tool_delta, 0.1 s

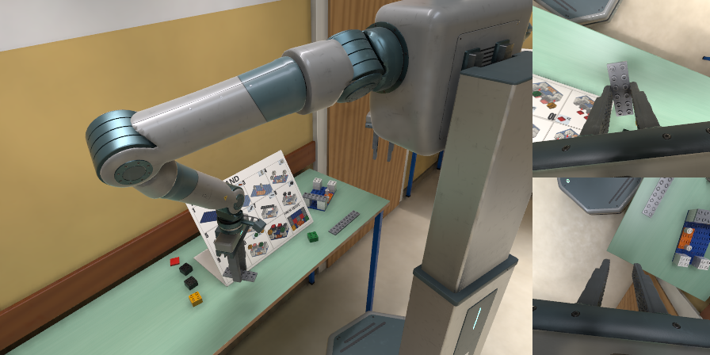R 379 644 1151, 0 100 0, -90 0 44, 39. L -138 739 709, 0 100 0, -29 0 -96, 31. Base. Camera 853, -4 52 85, 100 8 0

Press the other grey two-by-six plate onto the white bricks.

R500500500500500500499 L534440484500500502469 B500500500
